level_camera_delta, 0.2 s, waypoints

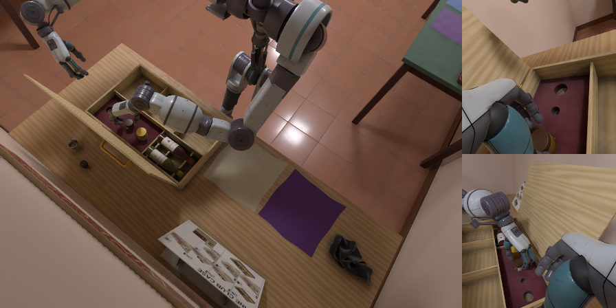R -571 1112 888, 41 91 10, 23 0 -97, 60, tips 21 18 153, 30 98 155, 6 98 155. L -395 1300 730, 1 100 0, 100 -1 3, 51, tips 21 -22 153, 30 -94 154, 5 -94 155. Base. Camera 2197, 7 91 40, 100 -8 0

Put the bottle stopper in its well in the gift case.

R500501500t500500500i500500500m500499500 L510466497500501500502t500501500i500499500m500498500 B500500500
